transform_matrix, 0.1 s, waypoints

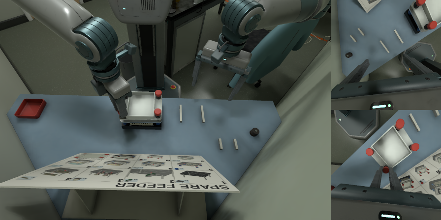R 611 -23 113, 0 0 -100, 74 67 0, 24. L 521 296 128, 0 0 -100, -46 -89 0, 128. Base. Camera 921 121 578, -56 1 -83, -1 100 2
right matrix: -0.672 0.741 -0.001 0.611 0.741 0.672 -0.001 -0.023 0.000 -0.001 -1.000 0.113; gripper: 0.024
left matrix: 0.888 -0.461 -0.003 0.521 -0.461 -0.888 -0.003 0.296 -0.002 0.004 -1.000 0.128; gripper: 0.128
base: 0.000 0.000 0.000

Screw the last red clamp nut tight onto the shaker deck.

right matrix: 0.209 0.978 -0.002 0.611 0.978 -0.209 0.002 -0.023 0.001 -0.002 -1.000 0.113; gripper: 0.000
left matrix: 0.885 -0.466 -0.003 0.521 -0.466 -0.885 -0.002 0.296 -0.002 0.003 -1.000 0.128
base: 0.001 0.000 -0.001
